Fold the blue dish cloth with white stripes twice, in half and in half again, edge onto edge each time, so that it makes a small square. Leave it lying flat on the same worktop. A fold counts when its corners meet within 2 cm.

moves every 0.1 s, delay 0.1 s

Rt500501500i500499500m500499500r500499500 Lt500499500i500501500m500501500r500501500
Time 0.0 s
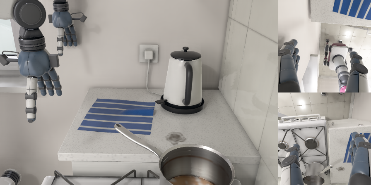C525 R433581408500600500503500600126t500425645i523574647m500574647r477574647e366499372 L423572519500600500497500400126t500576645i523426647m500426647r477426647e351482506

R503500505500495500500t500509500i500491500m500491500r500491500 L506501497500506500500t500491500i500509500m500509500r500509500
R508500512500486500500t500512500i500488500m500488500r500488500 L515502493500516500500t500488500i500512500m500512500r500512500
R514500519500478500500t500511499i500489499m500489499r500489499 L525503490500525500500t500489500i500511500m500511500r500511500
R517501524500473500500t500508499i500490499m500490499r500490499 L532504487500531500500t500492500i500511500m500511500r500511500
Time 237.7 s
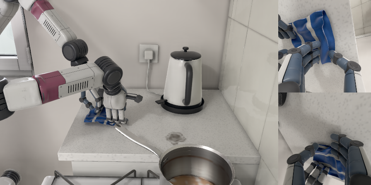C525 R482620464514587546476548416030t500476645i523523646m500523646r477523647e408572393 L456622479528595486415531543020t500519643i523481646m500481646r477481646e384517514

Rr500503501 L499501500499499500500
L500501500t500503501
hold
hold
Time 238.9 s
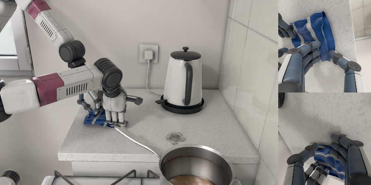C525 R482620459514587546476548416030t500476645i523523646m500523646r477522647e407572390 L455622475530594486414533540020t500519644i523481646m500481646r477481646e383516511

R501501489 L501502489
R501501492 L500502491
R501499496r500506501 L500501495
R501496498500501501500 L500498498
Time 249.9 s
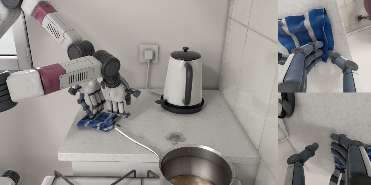C525 R485617470523587543460549423030t500476645i523523646m500523646r477525647e407569399 L453623472509599496414510550009t500515645i523487646m500487646r477487647e389522507

R490494494501489499500 Lt500506503
R487495494501488499500
R487496493502489500500
R490498494502491500500
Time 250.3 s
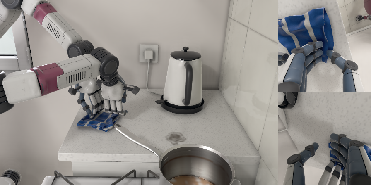C525 R482614468518587546470550419030t500476645i523523646m500523646r477524647e407568394 L453623472509599495414510550009t500514645i523487647m500487646r477487647e389522507

R495502496501495500500 Lt500506502
R499506498
R502510499500501501500
R504513498500502501500
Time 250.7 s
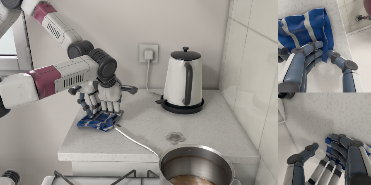C525 R478613466514586550479552417030t500476645i523523646m500523646r477524647e407569389 L453623472509599496414510550009t500514645i523487647m500487646r477487647e389522507

R505511498500503500500
R506508498500504500500
R506506497499504500500
R506506497499505500500
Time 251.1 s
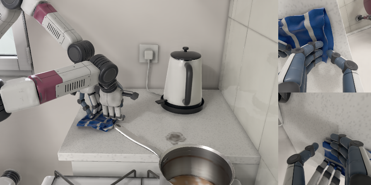C525 R480618466515586549475552418030t500476645i523523646m500523646r477523647e407571389 L453623472509599496414510550009t500514645i523487647m500487646r477487647e389522507

R506505497499505501500
R506505498498505501500 Li500500499
R506505499498504500500
R505505499499504500500 Li500499500
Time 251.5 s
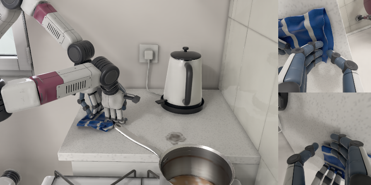C525 R482620464518587546469550419030t500476645i523523646m500523646r477523647e408571391 L453623472509599496414510550009t500514645i523487647m500487646r477487647e389522507

R503504498
Rr500501500
Rr500502500 Li500501500
Rr500503500
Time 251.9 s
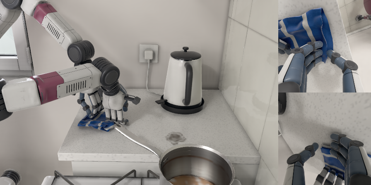C525 R483621464519587545466549420030t500476645i523523646m500523646r477521646e408571391 L453623472509599496414510550009t500514645i523486646m500487646r477487647e389522507

Rr500504501
hold
Rr500505501 Lt500511501i500496500m500495500r500496499
L499503500t500521500i500486500m500487500r500488499
Rr500505502 L499500500t500532500i500476500m500481501r500482500
Rr500506502 L500496501t500531499i500478499m500484500r500484500e500499506
L501492501t500525498i500491500e498497507
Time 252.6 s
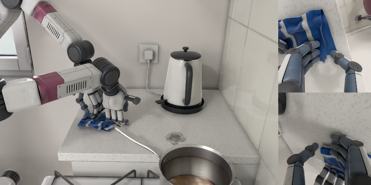C525 R483621464519587545466549420030t500476645i523523646m500523646r477521645e408571391 L453623472509599496414510550025t500522644i523479647m500480646r477480646e389522507

R501502500r500506502 L501486505t500507499i500499500m500496500e495494507
Rr500506502 L501482508t500493501i500503500e493492508
Rr500506502 L502484509t500488501i500502500e495494508
Rr500507502 L502488508t500490501e495495507
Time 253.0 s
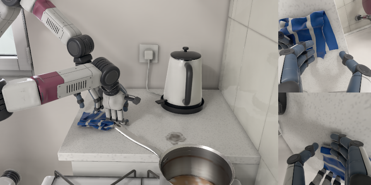C525 R483621464519587545466549420030t500476645i523523646m500523646r477522646e408571391 L453618474509599496414510550062t500547644i523465646m500467646r477467646e387520510

L501494505t500494500e498498504
Le499499501
Rr500507502 Lt500498500
hold
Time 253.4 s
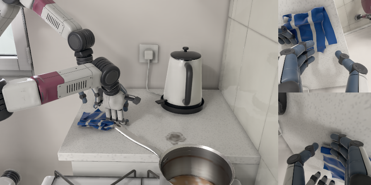C525 R483621464519587545466549420030t500476645i523523646m500523646r477522646e408571391 L454613476509599495414510550051t500536645i523467646m500467647r477467646e386519512

Rr500507502
hold
L501501500
Rr500508501
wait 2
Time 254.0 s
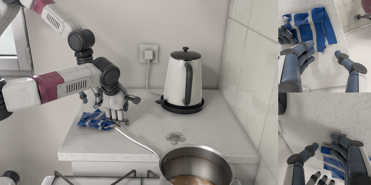C525 R483621464519587545466549420030t500476645i523523646m500523646r477522646e407571391 L454614476509599496414510550050t500535645i523467646m500467647r477467646e386519512

R498503500r500508502 L501493506500497501500
R495503500 L503485514500494502500
R493502501 L504480519500492502500
R492502502r500509502 L504480521500491503500
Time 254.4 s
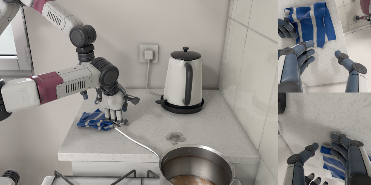C525 R482621464519587545466549420030t500476645i523523646m500523646r477522646e407571390 L454609480508600496411509545050t500535645i523467646m500467647r477467646e385518513

R490503502 L505481522501490504500
R488503502 L505483523501490504500
R486503502 L505485523501490503500
R486503502 L505486522502490503500
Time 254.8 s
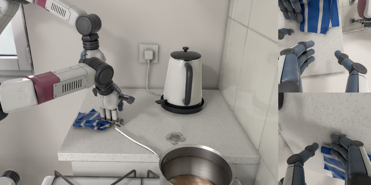C525 R478621464519587545466549420030t500476645i523523646m500523646r477523646e407570386 L456601490503600497405504532050t500535645i523467646m500467647r477467646e384517517

R488503502 L504489517502492503500
R491503501r500508502 L503493512501494502500
R495503501 L502497507
Rr500509503
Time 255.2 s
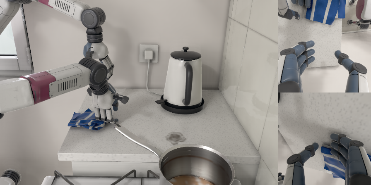C525 R474621465520587545466549420030t500476645i523523646m500523646r477523646e406568383 L458597496500600499402500521050t500535645i523467646m500467647r477467646e384517518

L500501500
hold
R499502501
R498494501
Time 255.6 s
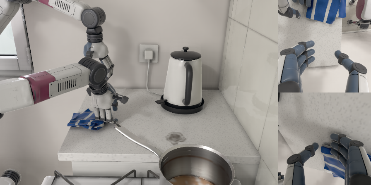C525 R474620465519587545466549420030t500476645i523523646m500523646r477523647e406568382 L457597497500600499402500521050t500535645i523467646m500467647r477467646e384517519

R498485501r500509502
R498480501
R498481501r500497499
R499489500r500493498
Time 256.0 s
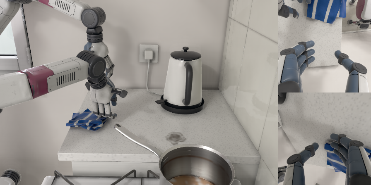C525 R473614465519587545466549420030t500476645i523523646m500523646r477531649e406566382 L457597497500600499402500521050t500535645i523467646m500467647r477467646e384517519

Rr500493498
hold
hold
R490494501500508500500t500496500i500504500m500504500r500503500e496485493
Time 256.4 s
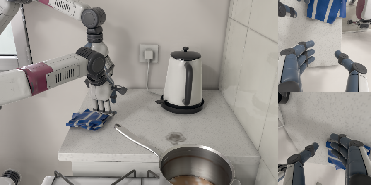C525 R473613465519587545466549420030t500475645i523523646m500523646r477524647e405564382 L458597496500600499402500521050t500535645i523467646m500467647r477467646e384517519

R480489501500516499500t500487500i500513500m500512500r500512500
R471485501500522498500t500485500i500515500m500514500r500514500
R467485501501525498500i500511500
R465487501503528498500
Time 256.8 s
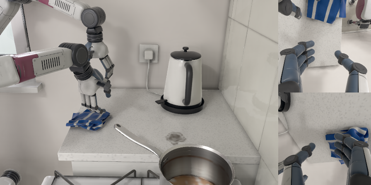C525 R464608466532586539449550430052t500465645i523535647m500534646r477535647e402554377 L457597496500600499402500521050t500535645i523467646m500467647r477467646e384517519

R464489501504529498500
R466492501504528498500
R468497501503526499500
R470504500502526499500
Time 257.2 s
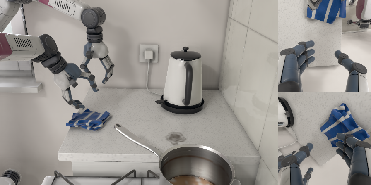C525 R451603466548583529430556455059t500461645i523538647m500537646r477538647e394538377 L457597496500600499402500521050t500535645i523467646m500467647r477467646e384517519

R471510498501526498500
R472514497501525497500
R475516497500523497500
R482518498500518498500
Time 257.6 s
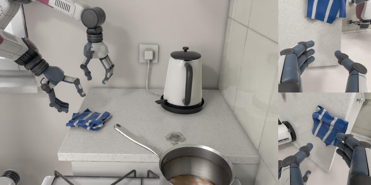C525 R437608464559580509421560488060t500460645i523538647m500537646r477538647e390528387 L457597497500600499402500521050t500535645i523467646m500467647r477467646e384517519

R490520498500512498500
R496523498500508499500
R500524499500505500500
R502521500
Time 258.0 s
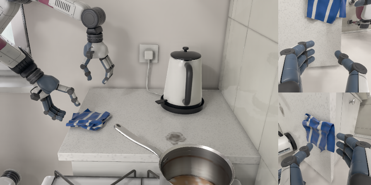C525 R434615464562579499421562501060t500460645i523538647m500537646r477538647e391529396 L458597496500600499402500521050t500535645i523467646m500467647r477467646e384517519

R504516500
R507510500
R511505499
R512502499
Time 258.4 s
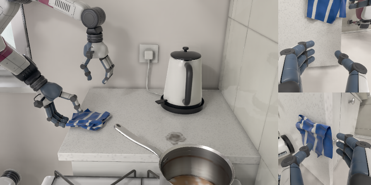C525 R436622463562579498421562502060t500460645i523538647m500537646r477538647e394533398 L457597497500600499402500521050t500535645i523467646m500467647r477467646e384517519

R511500500500501500500
R506500500 L500500500
R502500500500500500500
hold
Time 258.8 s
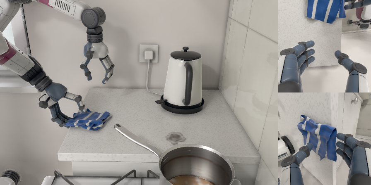C525 R440623463561579497421561503060t500460645i523538647m500537646r477538647e395534398 L458597497500600499402500521050t500535645i523467646m500467647r477467646e384517519

hold
R501498500
R502495500
R502492500
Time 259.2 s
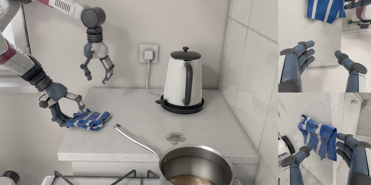C525 R440622463561579497421561503060t500460645i523538647m500537646r477538647e394534398 L458597497500600499402500521050t500535645i523467646m500467647r477467646e384517519

R503491500
R503490500
R503490499
R504490499
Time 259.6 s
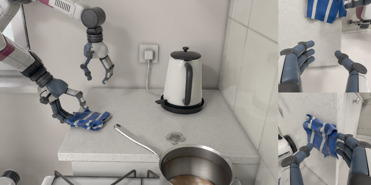C525 R441618463561579497421561503060t500460645i523538647m500537646r477538647e394532397 L458597497500600499402500521050t500535645i523467646m500467647r477467646e384517519

R506490499501501500500
R508490498501503500500
R509490497500503500500
R509489497500504500500
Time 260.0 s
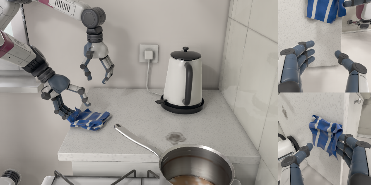C525 R444614462561579497421561505060t500460645i523538647m500537646r477538647e393531395 L458597497500600499402500521050t500535645i523467646m500467647r477467646e384517519

R508488496500506500500
R507488495500507500500
R506489494500507500500
R505491494500507500500
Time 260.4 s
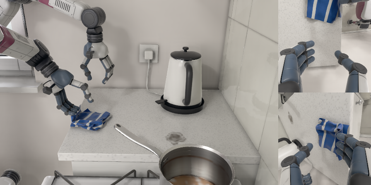C525 R447609461561579492422561511060t500460645i523538647m500537646r477538647e392530395 L458597497500600499402500521050t500535645i523467646m500467647r477467646e384517519

R503493496499505500500
R501496498499503500500
hold
hold
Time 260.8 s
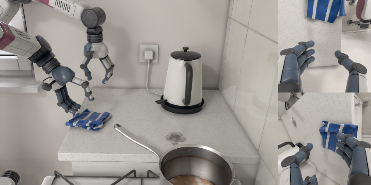C525 R448606459560579487423561516060t500460645i523538647m500537646r477538647e391529396 L458597497500600499402500521050t500535645i523467646m500467647r477467646e384517519

hold
hold
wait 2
R492501498500497499500
R484503496500495498500
